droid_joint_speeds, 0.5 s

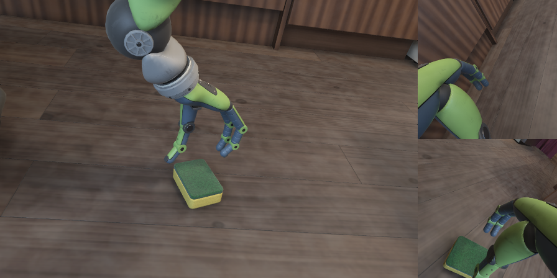R joints 39 79 -5 101 -3 -49 -18, 480 -438 92, 1 -1 -100, 92 -40 1, 84, tips 15 -8 143, 23 90 144, 6 91 144. L joints -22 79 -12 83 59 -20 -46, 713 1 280, 0 0 -100, -100 0 0, 118, tips 15 27 141, 23 -110 144, 6 -110 144. Torso joints 104. Camera 116 -732 452, 65 49 -58, 67 -73 13

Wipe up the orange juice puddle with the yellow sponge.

[-0.03, -0.15, -0.01, 0.27, 0.01, -0.12, 0.00, 0.29, 0.000, 0.000, 0.000, 0.000, 0.000, 0.000, 0.000, 0.000, 0.000, 0.00, 0.00, 0.00, 0.00, 0.00, 0.00, 0.00, 0.00, 0.000, 0.000, 0.000, 0.000, 0.000, 0.000, 0.000, 0.000, 0.000, 0.000]
